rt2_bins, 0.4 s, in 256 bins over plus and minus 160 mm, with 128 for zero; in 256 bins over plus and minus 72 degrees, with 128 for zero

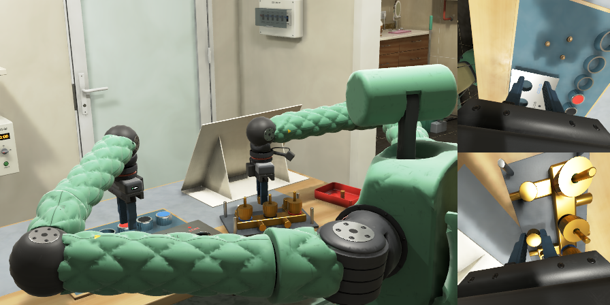R 579 -272 63, 0 0 -100, -73 68 0, 27. L 708 169 123, 0 0 -100, 94 -35 0, 38. Camera -335 1214 737, 55 -79 -29, -83 -56 -3

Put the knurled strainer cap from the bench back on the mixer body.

0 146 154 145 128 128 126 255 128 128 128 128 128 128 167
